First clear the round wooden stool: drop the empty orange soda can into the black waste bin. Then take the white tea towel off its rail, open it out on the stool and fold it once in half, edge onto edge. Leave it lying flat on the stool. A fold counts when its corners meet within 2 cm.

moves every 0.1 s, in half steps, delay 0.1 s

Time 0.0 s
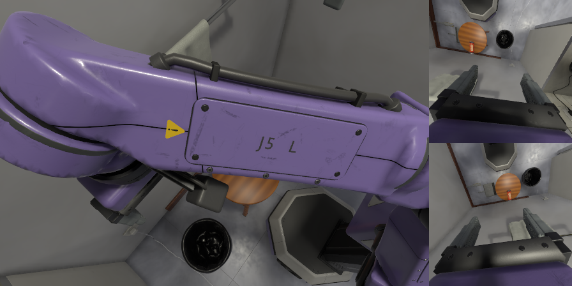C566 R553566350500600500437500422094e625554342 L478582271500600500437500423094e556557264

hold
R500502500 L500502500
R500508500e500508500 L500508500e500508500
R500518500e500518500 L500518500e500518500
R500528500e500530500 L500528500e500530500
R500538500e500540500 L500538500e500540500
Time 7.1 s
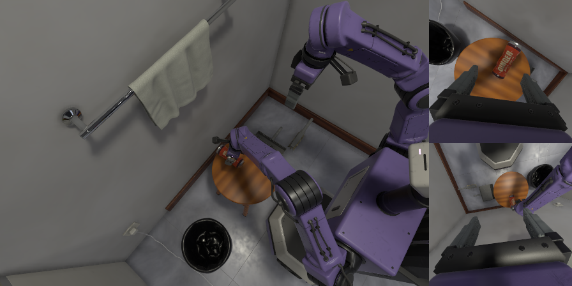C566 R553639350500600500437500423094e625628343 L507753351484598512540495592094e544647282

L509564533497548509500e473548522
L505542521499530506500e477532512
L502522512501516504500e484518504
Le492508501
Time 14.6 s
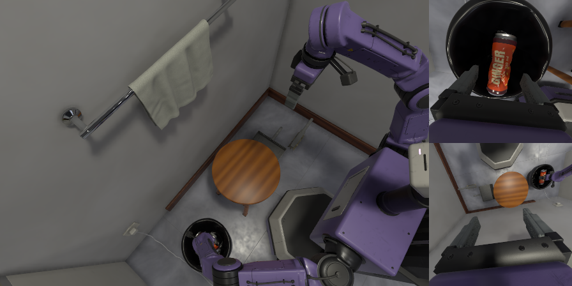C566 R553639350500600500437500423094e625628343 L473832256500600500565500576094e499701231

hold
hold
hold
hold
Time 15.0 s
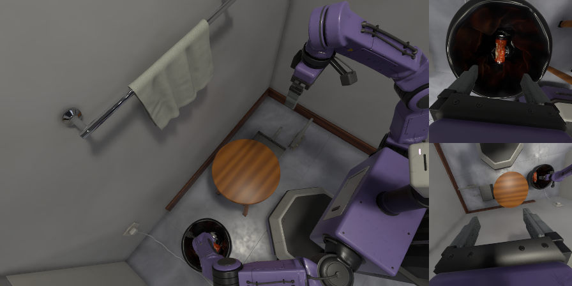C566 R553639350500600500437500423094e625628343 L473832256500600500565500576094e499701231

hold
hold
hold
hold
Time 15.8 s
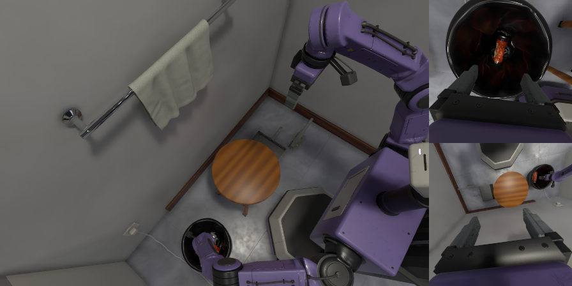C566 R553639350500600500437500423094e625628343 L473832256500600500565500576094e499701231

R493510509495494509460 L497470505508490497460
R485518519492488515460 L491442509515482492460
R478526526488484524481e520498527 L490416514523474488475e515468403
R467536537485476535500e549504567 L484384517533464481500
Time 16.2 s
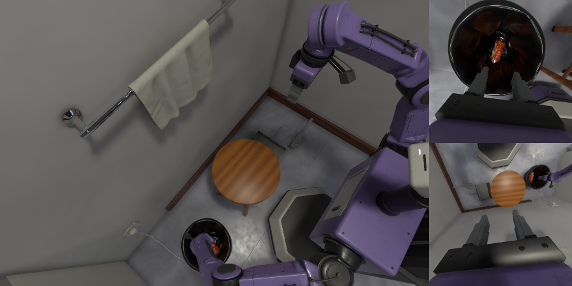C566 R551641352494600497440494420038e627628345 L472825256502600506560494580038e500698227

R458544545482472543500 L481358519541454476500
R453546552482468551500 L475336524544450471500
R452548556482466553500 L476326528545448467500
R450548554482466555500 L477324532547448461500
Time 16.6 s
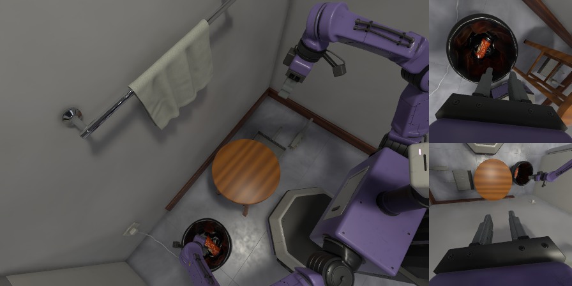C566 R544649359472595484458473413036e635629357 L468801260511595530534468588036e505691205

R450550554484468557500 L477324538546450457500
R450550556487470559500 L477326548545452453500
R452548558489472560500 L477326558543456449500
R452546558491474562500 L476328570542458445500
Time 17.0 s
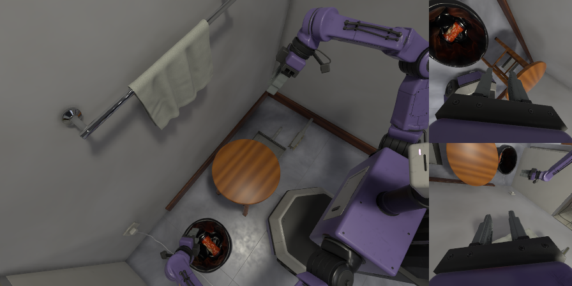C566 R536658368448579469487456411036e643637373 L464772267520579558497442581036e514691191

R454546556491476562500 L476330581542462441500
R454546558492478564500 L477332586541466439500
R454546560494480564500 L475332591539470437500
R456546559496484565500 L476332593539474435500
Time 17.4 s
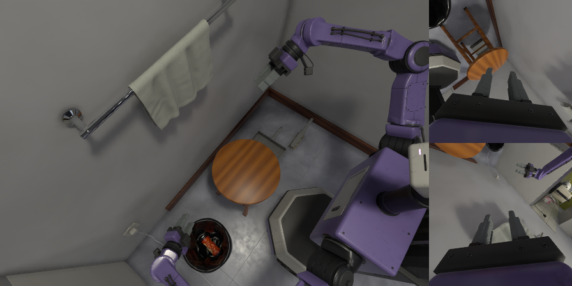C566 R528665378429555457517454413036e648650387 L460743280527555579459433561036e513688192

R456544559498486565500 L476334593538476431500
R459544561498490565500 L476334593538480429500
R457540561498492567500 L474334593538486429500
R454532558498496567500 L472336595538490429500
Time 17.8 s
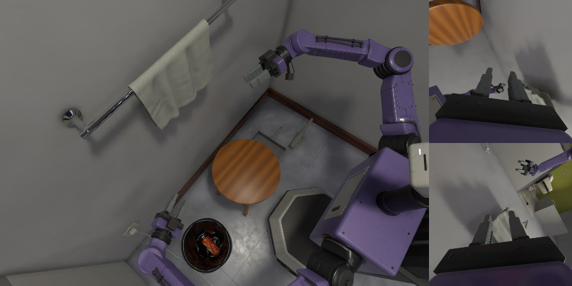C566 R521673388417525449541464416036e648668397 L456715296532525591427445540036e509683200

R449520550498498567500 L471342600537496428500
R443502539498500567500 L469350602537500428500
R438488530498502565500 L467362602536502430500
R441478521497504559500 L468382596533504438500
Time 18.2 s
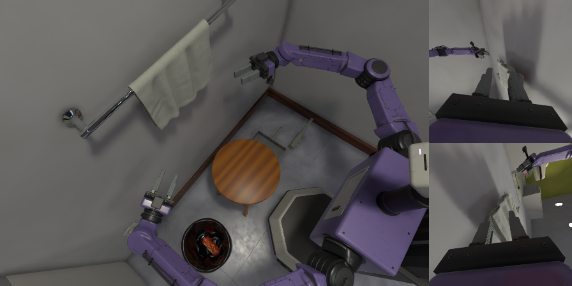C566 R512675396415493448553483417036e640685401 L452688312533492594409473530036e504680213

R448474514498506551500 L472404583528506447500
R461478508498506537500 L477432562520504460500
R472484504498504527500 L484454543514502472500
R486490502 L491476524
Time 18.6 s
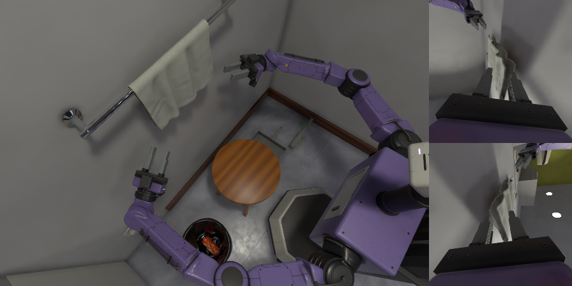C566 R503672398419470450553498415036e628696399 L447672326531470590405496531036e501682229

L498490510505500493500
R498498500
hold
hold
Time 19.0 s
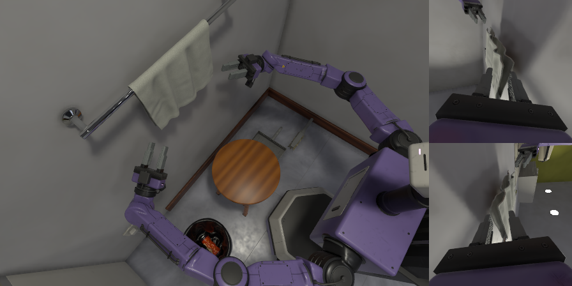C566 R502671398420466450553500415036e625698398 L447670328529466589405500531036e500682232

L500500502
R498498498 L501496504
R493494493 L503492508
R483488484 L509486517
R472482476 L514478526
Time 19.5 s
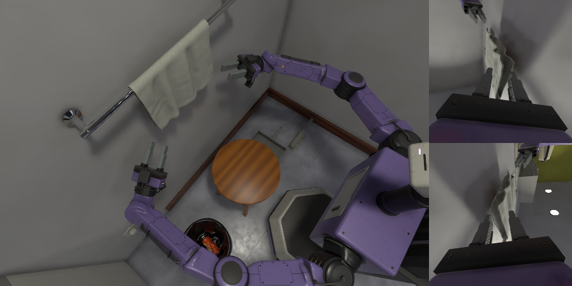C566 R501670398420466450553500415036e624698398 L447670328529466589405500531036e500682232

R463478469 L518472536
R459476468 L519470542
R457474468 L517472548
R455476468 L518474550
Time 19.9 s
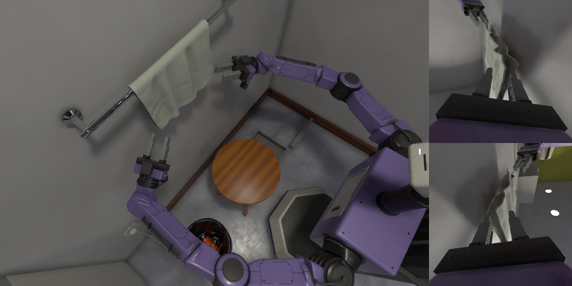C566 R495667393420466450553500415036e619696396 L450665334529466589405500531036e501680234

R455480470 L516478550
R457482472 L515480548
R464484475 L512484541
R473488482 L511488531
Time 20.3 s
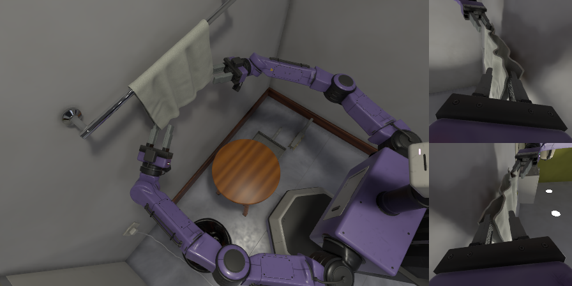C566 R487663388420466450553500415036e612693392 L453662343529466589405500531036e501678240

R482492491 L505492519
R491494495 L503496510
hold
hold
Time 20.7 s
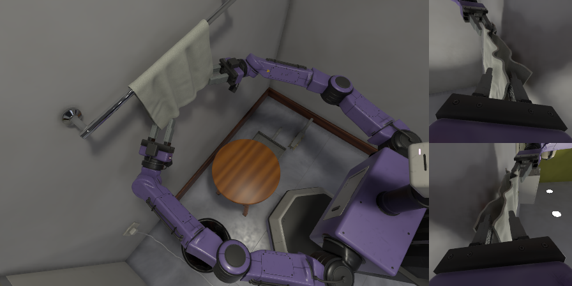C566 R484662386420466450553500415036e608692389 L454660346529466589405500531036e502678243

hold
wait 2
R500500500500500500464 L500500500500500500464
hold
hold
